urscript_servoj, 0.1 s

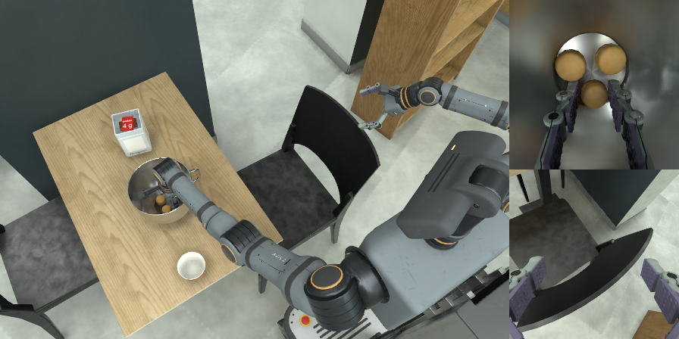R joints -13 78 117 89 -38 142, 518 -286 968, 57 47 -68, 76 -61 22, 106. L joints 49 13 35 7 -77 -106, 658 356 784, 14 5 -99, 99 -10 14, 33. Torso joints 711. Camera 3 432 2050, 42 -25 -87, -54 -84 -1
servoj([-0.2234, 1.3640, 2.0398, 1.5527, -0.6617, 2.4710]) # right
rq_move(0) # right
servoj([0.8621, 0.2226, 0.6163, 0.1187, -1.3387, -1.8435]) # left
rq_move(175) # left
set_torso([0.711])

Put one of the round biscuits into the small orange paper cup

servoj([-0.2251, 1.3667, 2.0402, 1.5542, -0.6589, 2.4711]) # right
servoj([0.8412, 0.2274, 0.6905, 0.1240, -1.3925, -1.8377]) # left
rq_move(181) # left
